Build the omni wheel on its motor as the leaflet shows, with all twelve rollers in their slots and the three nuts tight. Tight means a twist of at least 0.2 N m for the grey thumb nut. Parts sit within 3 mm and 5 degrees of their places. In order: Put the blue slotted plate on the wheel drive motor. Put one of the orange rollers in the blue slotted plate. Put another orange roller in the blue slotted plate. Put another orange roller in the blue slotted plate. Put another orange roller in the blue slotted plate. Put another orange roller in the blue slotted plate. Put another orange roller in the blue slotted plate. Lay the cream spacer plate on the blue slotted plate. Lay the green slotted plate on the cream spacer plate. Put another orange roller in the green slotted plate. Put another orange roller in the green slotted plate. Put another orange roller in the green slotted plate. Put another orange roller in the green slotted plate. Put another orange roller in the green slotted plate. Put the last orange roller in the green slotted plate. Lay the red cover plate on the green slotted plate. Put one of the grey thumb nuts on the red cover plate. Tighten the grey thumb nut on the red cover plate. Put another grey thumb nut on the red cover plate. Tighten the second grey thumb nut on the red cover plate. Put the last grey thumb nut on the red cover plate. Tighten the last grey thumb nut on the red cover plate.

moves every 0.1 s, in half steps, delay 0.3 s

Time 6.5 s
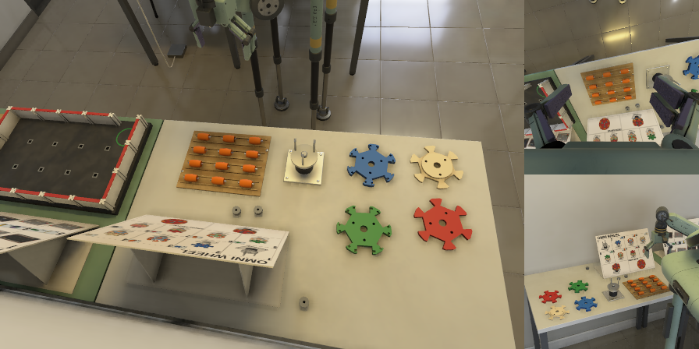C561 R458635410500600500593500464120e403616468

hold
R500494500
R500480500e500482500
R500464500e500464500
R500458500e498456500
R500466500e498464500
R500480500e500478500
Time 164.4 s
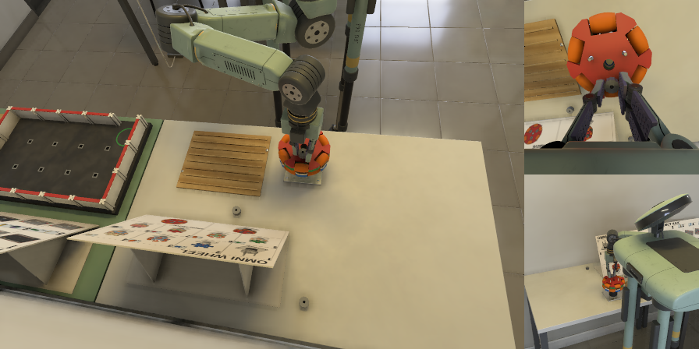C561 R502675360500600500591500459023e431622416

R500500500500620500500e502498498
R500500500500618500500e499506496
R500500500500620500500e502494500
R500500500500620500500e500500498
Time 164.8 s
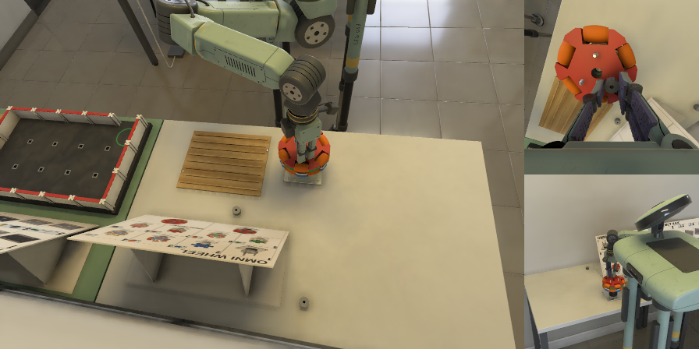C561 R502675360500600500528500404023e433617418

R500500500500622500500e500500500
R500500500500620500500e500504498
R500502500500620500500e498506498
R500502500500620500500e500498500
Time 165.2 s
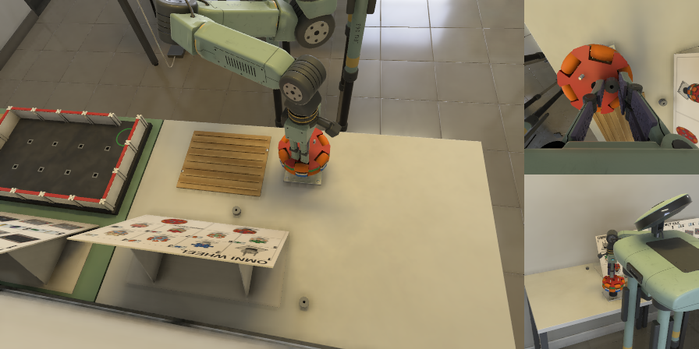C561 R502675360500600500445500416023e433617418

R500502502500622500500e500500500
R500502500500624500500e501494504
R500502500500622500500e498506500
R500502500500620500500e498502500
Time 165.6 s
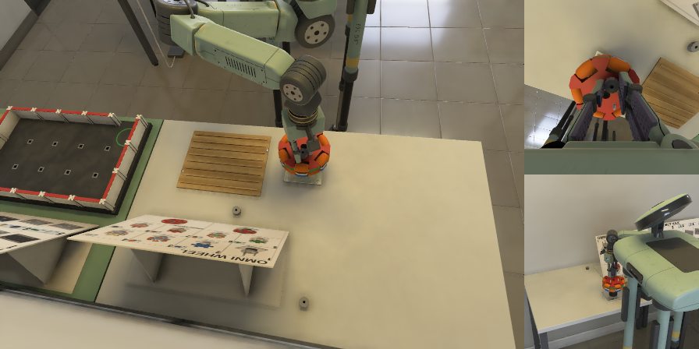C561 R502675360500600500401500486023e433617417

R500502500500620500500e498506498
R500502500500622500500e502496500
R500502500500622500500e498502502
R500502502500620500500
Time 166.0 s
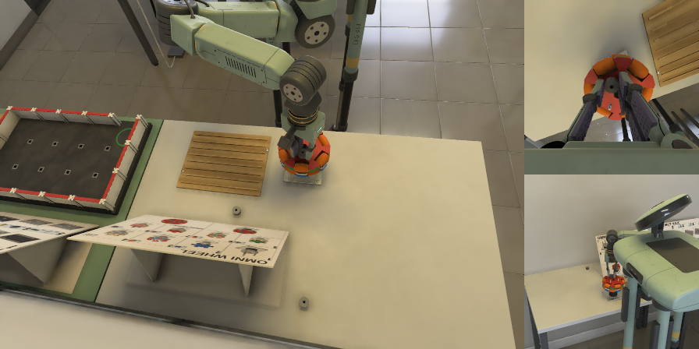C561 R502675360500600500425500566023e433617417

R500502502500616500500e509464516
R500502502500582500500
R500502502500538500500
hold
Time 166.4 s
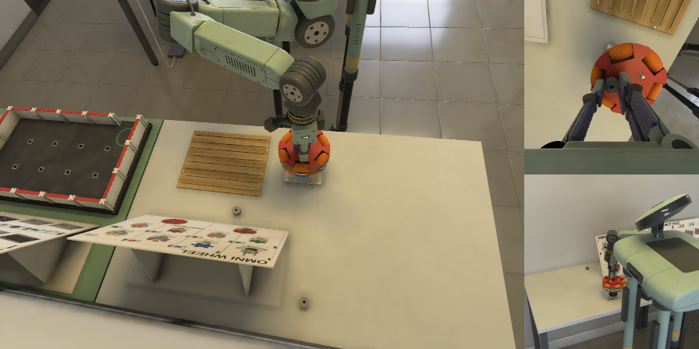C561 R502675360500600500502500600023e433615418

hold
R500500500500500500500
hold
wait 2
R500500500500500500514
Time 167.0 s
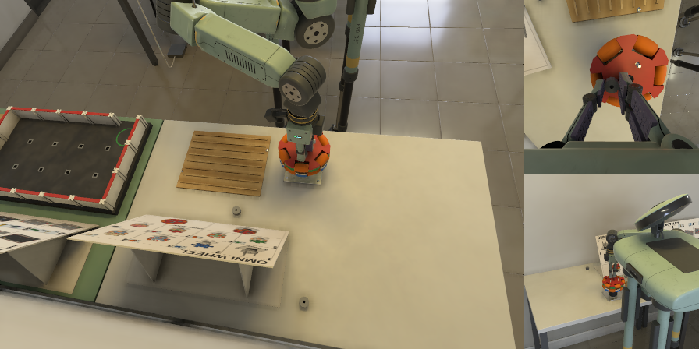C561 R502675360500600500529500596023e435611420

R500500500500500500509
hold
hold
R500500500500498500500
R500500500500468500500
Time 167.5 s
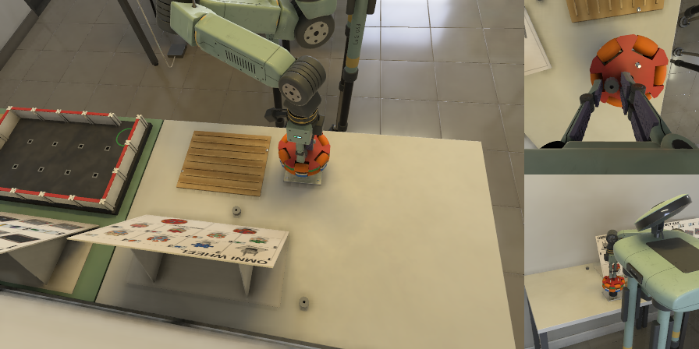C561 R502675360500600500529500596032e435611420

R500502500500422500500
R502502502500390500500
R502502502500380500500e486556481
R500500500500380500500
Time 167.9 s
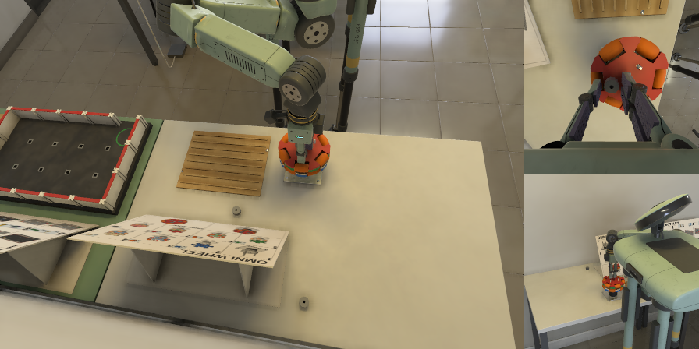C561 R502675360500600500514500599032e434612419

R500500500500378500500
R500500500500380500500
R500500500500380500500e498522491
R498500500500382500500
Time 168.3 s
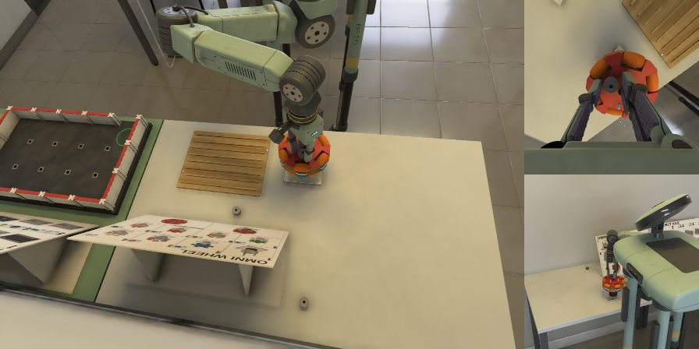C561 R502675360500600500435500576032e431622416

R500500500500378500500e500498500
R500502500500380500500e500500500
R500500500500378502500e500496500
R500500500500376500500e500504498
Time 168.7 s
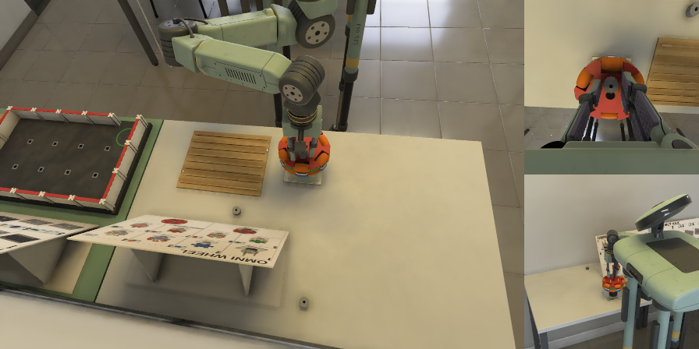C561 R502675360500600500400500501032e431629414

R500500500500378500500e500498502
R500500502500380500500e500500502
R500500502500378500500e499496504
R500500500500378500500e500498502
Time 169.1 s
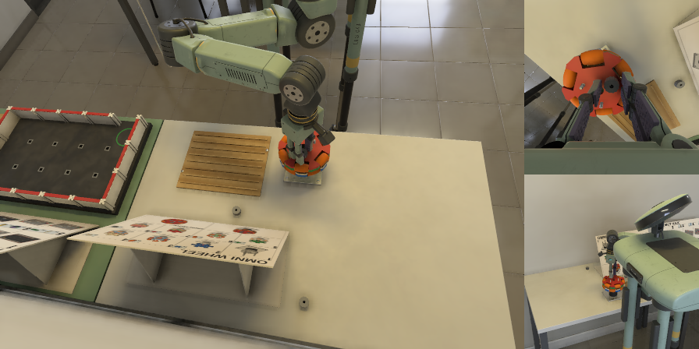C561 R502675360500600500434500425032e431629413

R500500500500376500500e502496500
R500500500500378500500e500500500
R500500500500382500500e498508498
R500500500500378500500e500500500
